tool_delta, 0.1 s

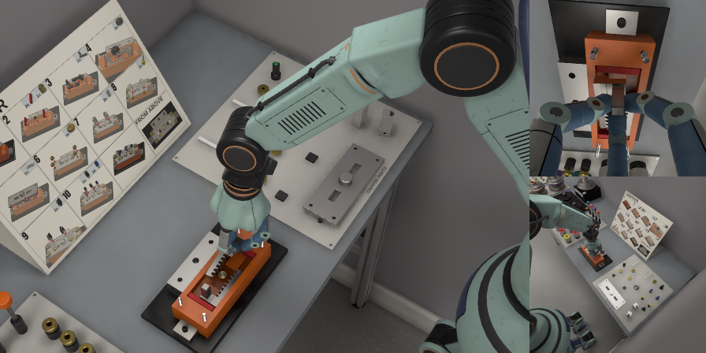R -45 1060 622, -8 99 -9, 50 -4 -87, 5, tips 0 -13 146, 11 6 146, -5 3 143. Base. Camera 1153, 0 81 58, 100 0 0

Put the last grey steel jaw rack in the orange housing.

R500500499500499499495t500509495i491491495m505497496
